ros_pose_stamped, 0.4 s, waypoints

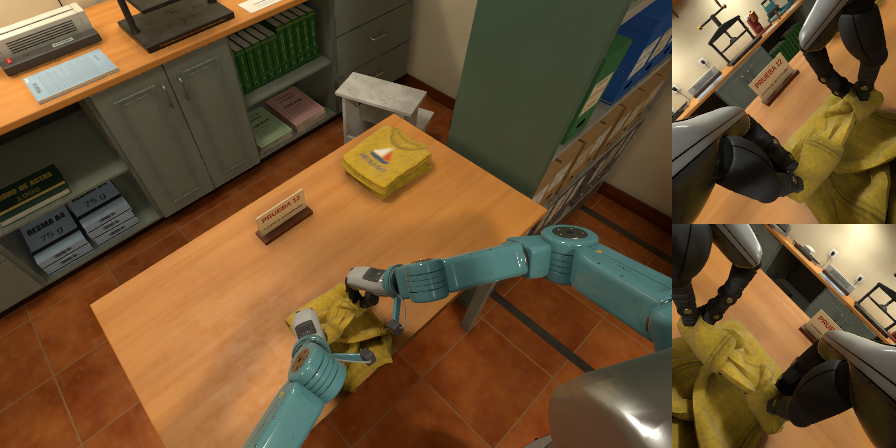R 531 -43 74, 8 9 -99, 97 24 10, 1, tips 14 38 124, 18 54 125, 5 54 124. L 522 82 77, 8 -9 -99, -97 24 -10, 0, tips 15 -35 125, 21 -50 126, 5 -50 125. Base. Camera 219 208 880, 50 -34 -80, -61 -79 -5
right_pose: {position: {x: 0.5309, y: -0.0427, z: 0.0743}, orientation: {x: 0.613, y: 0.788, z: 0.060, w: 0.002}}
right_gripper: {position: 0.0006}
right_thumb: {thumb_x: 0.0143, thumb_y: 0.0383, thumb_z: 0.1242}
right_index: {index_x: 0.0185, index_y: 0.0540, index_z: 0.1252}
right_middle: {middle_x: 0.0048, middle_y: 0.0537, middle_z: 0.1245}
left_pose: {position: {x: 0.5222, y: 0.0820, z: 0.0773}, orientation: {x: -0.614, y: 0.787, z: -0.062, w: 0.005}}
left_gripper: {position: 0.0000}
left_thumb: {thumb_x: 0.0150, thumb_y: -0.0355, thumb_z: 0.1252}
left_index: {index_x: 0.0213, index_y: -0.0502, index_z: 0.1256}
left_middle: {middle_x: 0.0050, middle_y: -0.0503, middle_z: 0.1252}
base: {forward: 0.0000, left: 0.0000, turn_left: 0.000}

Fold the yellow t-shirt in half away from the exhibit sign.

right_pose: {position: {x: 0.5109, y: -0.0435, z: 0.0566}, orientation: {x: 0.613, y: 0.788, z: 0.060, w: 0.002}}
right_gripper: {position: 0.0002}
right_thumb: {thumb_x: 0.0184, thumb_y: 0.0678, thumb_z: 0.1097}
right_index: {index_x: 0.0193, index_y: 0.0345, index_z: 0.1157}
right_middle: {middle_x: 0.0050, middle_y: 0.0453, middle_z: 0.1202}
left_pose: {position: {x: 0.4975, y: 0.0840, z: 0.0544}, orientation: {x: -0.613, y: 0.787, z: -0.062, w: 0.005}}
left_thumb: {thumb_x: 0.0188, thumb_y: -0.0683, thumb_z: 0.1102}
left_index: {index_x: 0.0185, index_y: -0.0290, index_z: 0.1150}
left_middle: {middle_x: 0.0050, middle_y: -0.0409, middle_z: 0.1199}
base: {forward: 0.0006, left: 0.0000, turn_left: 0.000}
